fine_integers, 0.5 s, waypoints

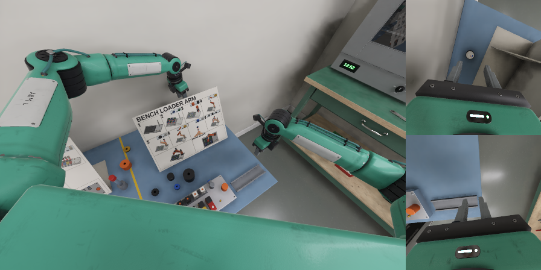R 512 -206 111, 0 0 -100, 68 -73 0, 26. L 749 207 181, 12 -12 -99, -66 -75 1, 53. Base. Camera 130 10 717, 58 8 -81, 14 -99 0
51151,-20607,11090,29228,11518,14,2604,74927,20668,18088,28637,-10822,2356,5302,0,0,0

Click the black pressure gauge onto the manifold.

51120,-20615,11064,29233,11522,-3,2604,75692,21222,1999,28117,-11959,2518,5302,-10,10,0
